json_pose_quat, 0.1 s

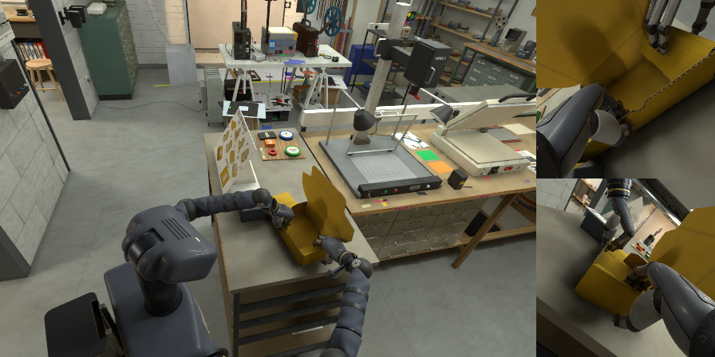R 643 57 909, 7 42 -90, 13 89 43, 54, tips 15 15 124, 21 84 126, 4 83 126, -12 81 122, -27 82 110. L 593 234 908, 1 -1 -100, -98 21 -1, 0, tips 15 -35 123, 21 -47 124, 3 -47 124, -13 -46 121, -28 -49 109. Base. Camera 12 -384 1860, 47 62 -63, 83 -56 8
{"right": {"position": [0.643, 0.057, 0.909], "rotation": [0.018, 0.071, 0.973, 0.220], "gripper": 0.054, "thumb": [0.015, 0.015, 0.124], "index": [0.021, 0.084, 0.126], "middle": [0.004, 0.083, 0.126], "ring": [-0.012, 0.081, 0.122], "little": [-0.027, 0.082, 0.110]}, "left": {"position": [0.593, 0.234, 0.908], "rotation": [0.000, -0.628, 0.778, -0.007], "gripper": 0.000, "thumb": [0.015, -0.035, 0.123], "index": [0.021, -0.047, 0.124], "middle": [0.003, -0.047, 0.124], "ring": [-0.013, -0.046, 0.121], "little": [-0.028, -0.049, 0.109]}, "base": [0.000, 0.000, 0.000]}

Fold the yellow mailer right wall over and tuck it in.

{"right": {"position": [0.643, 0.056, 0.907], "rotation": [0.016, 0.072, 0.973, 0.218], "gripper": 0.036, "thumb": [0.016, 0.031, 0.122], "index": [0.021, 0.074, 0.126], "middle": [0.004, 0.077, 0.125], "ring": [-0.012, 0.079, 0.122], "little": [-0.027, 0.080, 0.110]}, "left": {"position": [0.594, 0.234, 0.905], "rotation": [-0.001, -0.628, 0.778, -0.005], "thumb": [0.019, -0.073, 0.103], "index": [0.018, -0.022, 0.110], "middle": [0.006, -0.036, 0.118], "ring": [-0.012, -0.042, 0.119]}}
